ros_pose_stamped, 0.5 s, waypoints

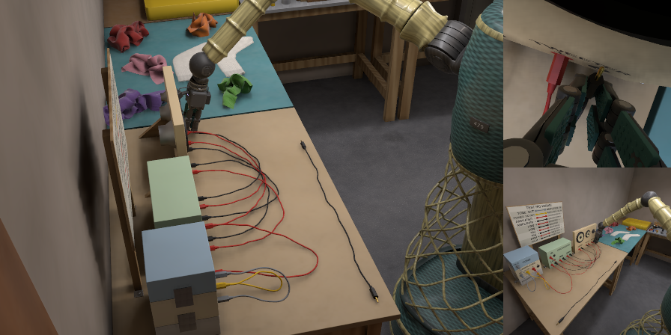R 660 -817 42, 24 -11 -96, -38 -92 1, 13. Base. Camera 1555 803 1193, -47 -66 -59, -80 60 -3
pose: {position: {x: 0.6601, y: -0.8174, z: 0.0417}, orientation: {x: 0.972, y: -0.194, z: 0.130, w: 0.031}}
gripper: {position: 0.0126}
base: {forward: 0.0000, left: 0.0000, turn_left: 0.000}

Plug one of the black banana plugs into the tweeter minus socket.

pose: {position: {x: 0.6331, y: -0.8070, z: 0.0445}, orientation: {x: 0.966, y: -0.230, z: 0.113, w: 0.034}}
gripper: {position: 0.0061}
base: {forward: -0.0001, left: 0.0000, turn_left: 0.000}
